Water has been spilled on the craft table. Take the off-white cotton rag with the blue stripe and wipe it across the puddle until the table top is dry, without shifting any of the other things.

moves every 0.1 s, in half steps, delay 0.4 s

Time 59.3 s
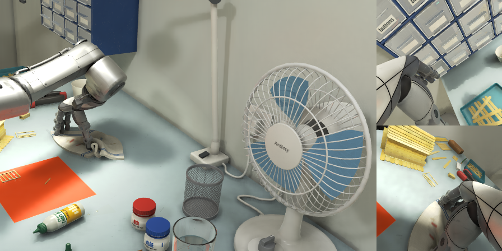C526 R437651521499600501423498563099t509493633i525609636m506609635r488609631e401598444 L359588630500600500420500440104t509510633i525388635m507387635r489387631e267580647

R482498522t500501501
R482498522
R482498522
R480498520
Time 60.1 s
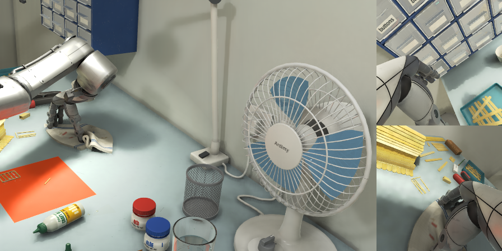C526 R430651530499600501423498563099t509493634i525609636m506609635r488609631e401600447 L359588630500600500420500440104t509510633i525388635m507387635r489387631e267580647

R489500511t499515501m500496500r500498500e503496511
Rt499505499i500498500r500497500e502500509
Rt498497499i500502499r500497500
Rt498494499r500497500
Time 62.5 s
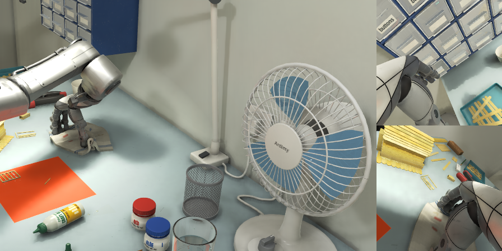C526 R435651522498600502423498564087t510500634i525603636m506602635r489597631e401598443 L359588630500600500420500440104t509510633i525388635m507387635r489387631e267580647

R549498472501510498500
R546498467498508499500m500498500
R543496462498508499500t500501500i500499500r500499500
R542496457499508498500m500498500
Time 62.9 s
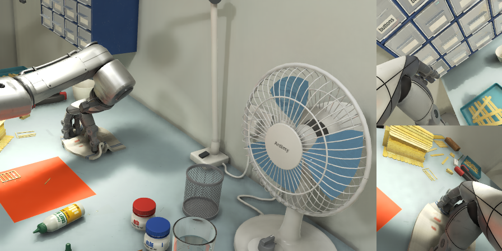C526 R444651516498600502426497567086t510500634i525602635m506602635r489597631e401597444 L359588630500600500420500440104t509510633i525388635m507387635r489387631e267580647

R540498457501510498500i500499500
R535496462501508498500t500501500i500499500r500499500
R527496468498506499500i500498500m500499500
R513496481498504499500t500501500m500499500r500499500
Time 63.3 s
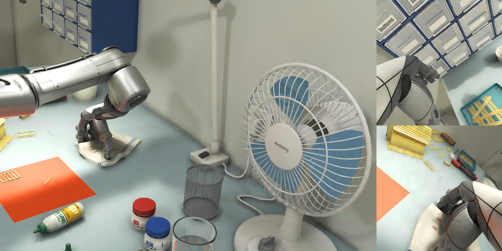C526 R455651509498600502431497572083t511501634i525600635m506600635r489595631e402595447 L359588630500600500420500440104t509510633i525388635m507387635r489387631e267580647

Rm500498500r500498500
Rt500501500i500499500
R498498499
R498498499t500501500m500499500r500499500
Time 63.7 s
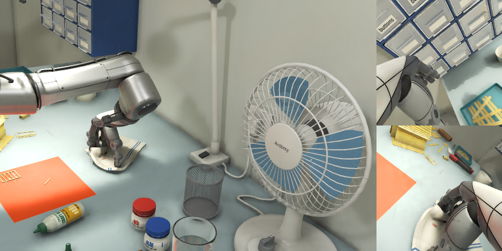C526 R462651501498600502435497576080t511502634i525599635m506599635r489594631e403592449 L359588630500600500420500440104t509510633i525388635m507387635r489387631e267580648

Rt500501500i500499500
R496494499t500501500m500499500r500499500e502492507
R496474499t500501500m500499500e504484501
R496452499t500501500i500499500m500498500r500499500e505478497
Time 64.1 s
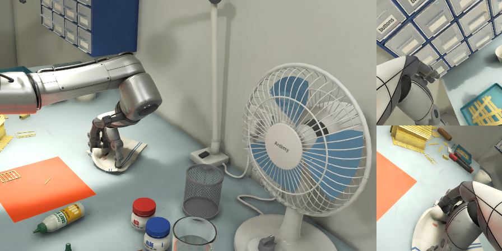C526 R462651501498600502435498576078t511503634i525598635m506598635r489593631e403592449 L359588630500600500420500440104t509510633i525388635m507387635r489387631e267580648

R497436495t500499500i500501500m500501500r500507500
R498430485500502500500t499496500i500505500m500505500r500511500
R498426468500512500500t499493500i500508500m500509500r500512500
R497426456500522500500t498491500i500509500m500510500r500511500
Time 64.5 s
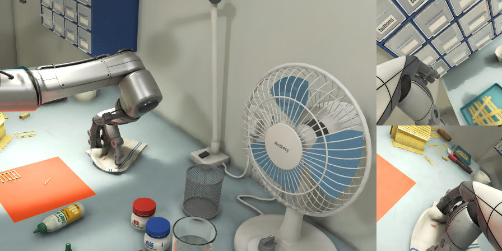C526 R462649501498600501435498576077t511504634i525597635m506597635r489592631e404590449 L359588630500600500420500440104t509510633i525388635m507387635r489387631e267580647

R498440454500522500500i500507500m500507500
R499458465502516501500 L498498499
R496480482
R497492495
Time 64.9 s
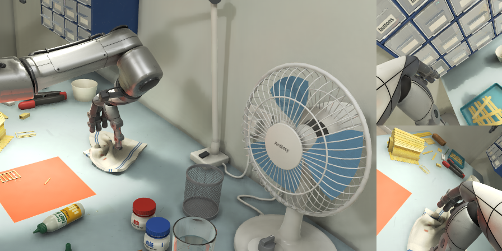C526 R462635497499600501437498578085t510500634i525602635m507602635r489602631e404585442 L359588630500600500420500440104t509510633i525388635m507387635r489387631e267580647

hold
hold
hold
hold
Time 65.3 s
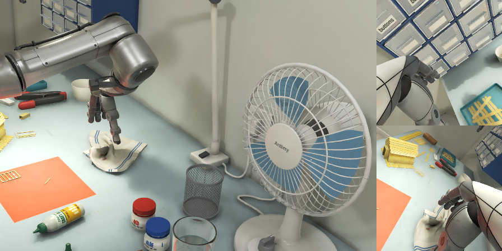C526 R462626490499600502447498585099t509494634i525609635m507608635r489609631e402581432 L359588630500600500420500440104t509510633i525388635m507387635r489387631e267580647

hold
hold
hold
hold
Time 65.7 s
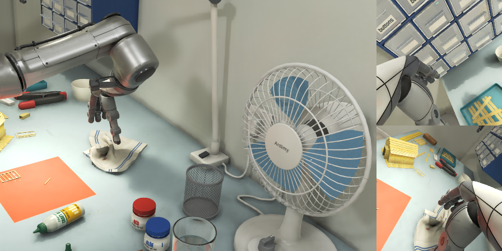C526 R462626490499600502447498585099t509494634i525609635m507608635r489609631e402581432 L359588630500600500420500440104t509510633i525388635m507387635r489387631e267580647

hold
hold
hold
hold
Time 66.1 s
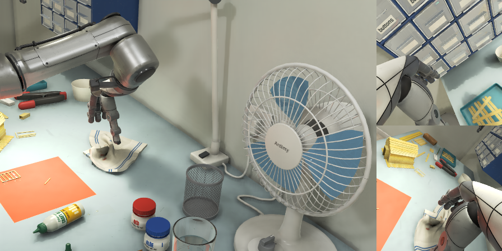C526 R462626490499600502447498585099t509494634i525609635m507608635r489609631e402581432 L359588630500600500420500440104t509510633i525388635m507387635r489387631e267580647

hold
hold
hold
hold
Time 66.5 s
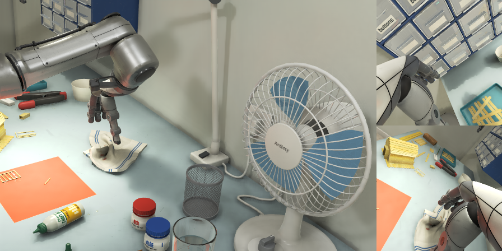C526 R462626490499600502447498585099t509494634i525609635m507608635r489609631e402581432 L359588630500600500420500440104t509510633i525388635m507387635r489387631e267580647

hold
hold
hold
hold
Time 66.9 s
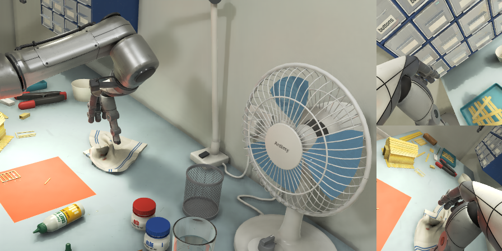C526 R462626490499600502447498585099t509494634i525609635m507608635r489609631e402581432 L359588630500600500420500440104t509510633i525388635m507387635r489387631e267580647

hold
hold
hold
hold
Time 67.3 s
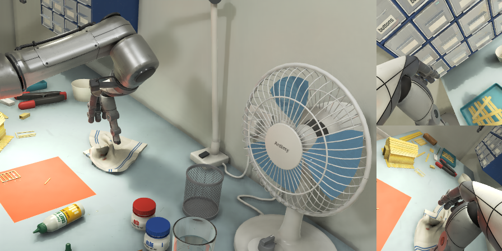C526 R462626490499600502447498585099t509494634i525609635m507608635r489609631e402581432 L359588630500600500420500440104t509510633i525388635m507387635r489387631e267580647

hold
hold
hold
hold
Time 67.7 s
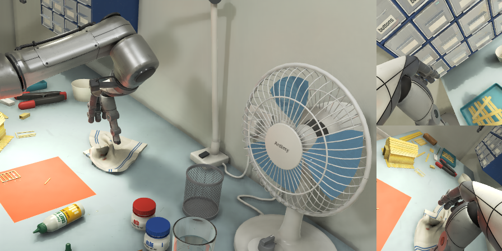C526 R462626490499600502447498585099t509494634i525609635m507608635r489609631e402581432 L359588630500600500420500440104t509510633i525388635m507387635r489387631e267580647

hold
hold
hold
hold
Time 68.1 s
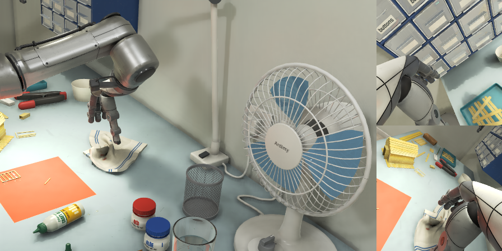C526 R462626490499600502447498585099t509494634i525609635m507608635r489609631e402581432 L359588630500600500420500440104t509510633i525388635m507387635r489387631e267580647

hold
hold
hold
hold
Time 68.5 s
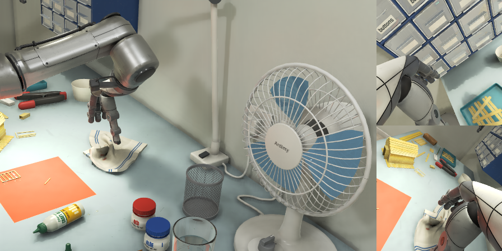C526 R462626490499600502447498585099t509494634i525609635m507608635r489609631e402581432 L359588630500600500420500440104t509510633i525388635m507387635r489387631e267580647

hold
hold
hold
hold
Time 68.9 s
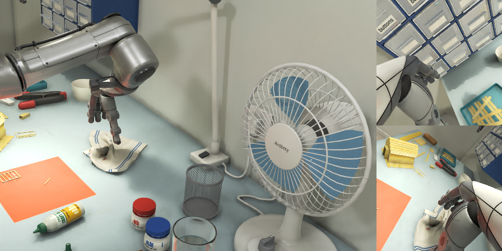C526 R462626490499600502447498585099t509494634i525609635m507608635r489609631e402581432 L359588630500600500420500440104t509510633i525388635m507387635r489387631e267580647

hold
hold
hold
hold
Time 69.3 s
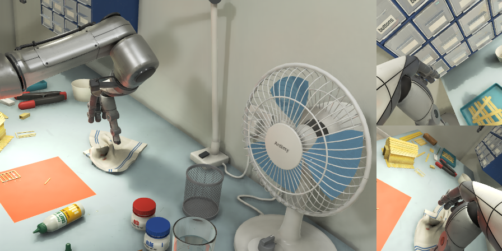C526 R462626490499600502447498585099t509494634i525609635m507608635r489609631e402581432 L359588630500600500420500440104t509510633i525388635m507387635r489387631e267580647

hold
hold
hold
hold
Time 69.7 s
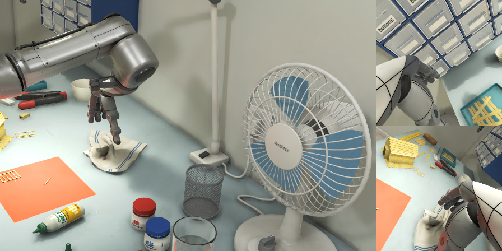C526 R462626490499600502447498585099t509494634i525609635m507608635r489609631e402581432 L359588630500600500420500440104t509510633i525388635m507387635r489387631e267580647

hold
hold
hold
hold
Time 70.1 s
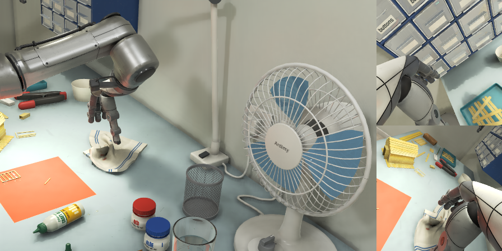C526 R462626490499600502447498585099t509494634i525609635m507608635r489609631e402581432 L359588630500600500420500440104t509510633i525388635m507387635r489387631e267580647

hold
hold
hold
hold
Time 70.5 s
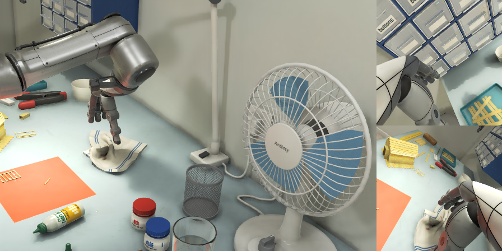C526 R462626490499600502447498585099t509494634i525609635m507608635r489609631e402581432 L359588630500600500420500440104t509510633i525388635m507387635r489387631e267580647

hold
hold
hold
hold
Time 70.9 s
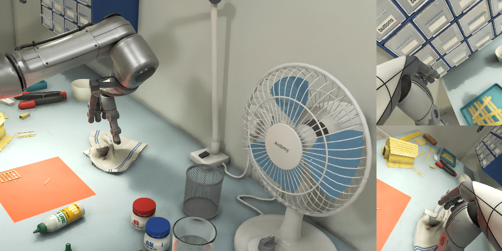C526 R462626490499600502447498585099t509494634i525609635m507608635r489609631e402581432 L359588630500600500420500440104t509510633i525388635m507387635r489387631e267580647

hold
hold
hold
hold
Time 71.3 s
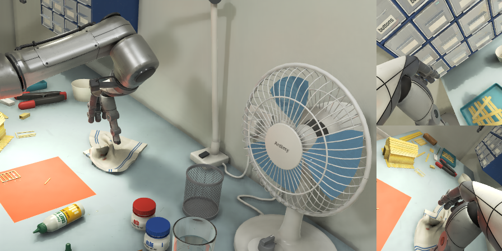C526 R462626490499600502447498585099t509494634i525609635m507608635r489609631e402581432 L359588630500600500420500440104t509510633i525388635m507387635r489387631e267580647

hold
hold
hold
hold
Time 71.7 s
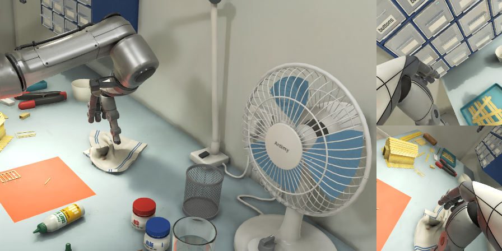C526 R462626490499600502447498585099t509494634i525609635m507608635r489609631e402581432 L359588630500600500420500440104t509510633i525388635m507387635r489387631e267580647

done
